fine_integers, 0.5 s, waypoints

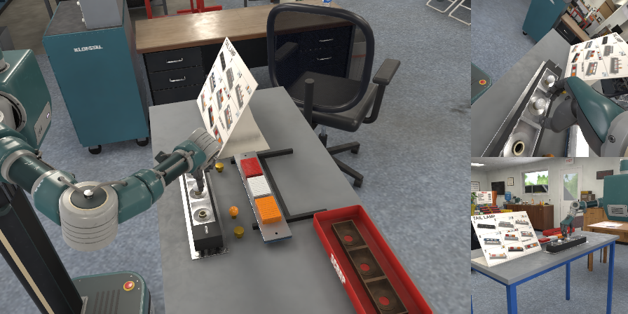R 497 -47 89, 0 0 -100, -10 99 0, 43, tips 15 18 124, 24 75 125, 6 75 125, -10 40 66, -21 39 59. Base. Camera 548 -892 828, 5 78 -62, 99 -11 -5
49690,-4693,8858,-1618,31359,-42,4272,1501,1768,12427,2366,7546,12518,649,7535,12490,-994,4043,6606,-2149,3946,5889,0,0,0

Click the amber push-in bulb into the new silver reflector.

58568,-12515,7300,-1615,31369,-37,4276,1510,1776,12428,2362,7619,12516,645,7540,12486,-997,4049,6613,-2164,3947,5860,14,3,0
